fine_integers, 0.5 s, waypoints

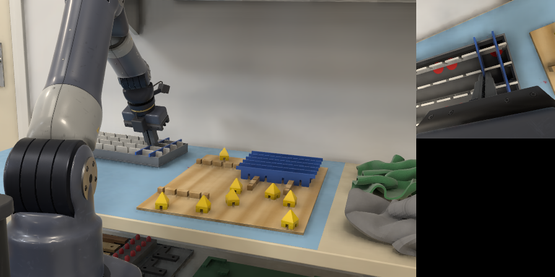R 656 116 833, 42 -3 -91, -7 -100 0, 3. Base. Camera -534 -448 1171, 92 31 -23, 33 -94 2
65643,11592,83305,30527,-1065,6752,317,0,0,0

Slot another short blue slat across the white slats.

65711,11571,83083,30523,-1061,6737,1417,-15,7,-1
